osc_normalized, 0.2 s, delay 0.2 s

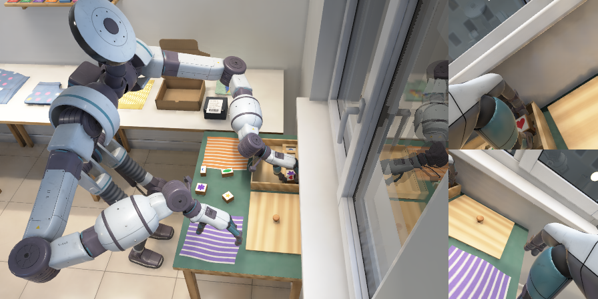R 603 -380 159, 0 0 -100, 100 0 0, 119, tips 21 -13 152, 30 130 154, 6 130 155. L 823 20 53, 30 6 -95, -94 -12 -31, 27, tips 22 -34 153, 30 -81 154, 6 -82 154. Camera 837 -1026 1270, -20 68 -71, 97 23 -5

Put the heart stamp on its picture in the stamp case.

[0.000, 0.000, 0.000, 0.000, 0.000, 0.000, -1.00, 0.000, 0.000, 0.000, 0.000, 0.000, 0.000, 0.000, 0.000, 0.000, 0.002, -0.002, -0.014, 0.008, 0.035, -0.001, 0.79, 0.000, 0.000, 0.000, 0.000, 0.000, 0.000, 0.000, 0.000, 0.000]
